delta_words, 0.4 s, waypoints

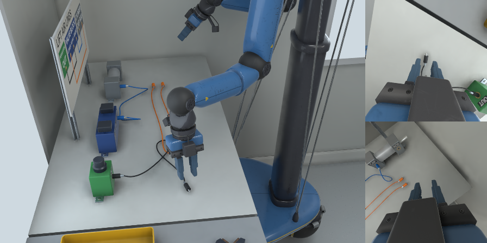R -14 624 1522, -57 79 23, 37 0 93, 30. L -7 744 800, 5 99 -16, -94 -1 -35, 30. Base. Camera 810, -2 58 82, 100 3 0

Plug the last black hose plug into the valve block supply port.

R right 0 L left 4 down 51 away 6 ccw 1 tipright 1 B500500500
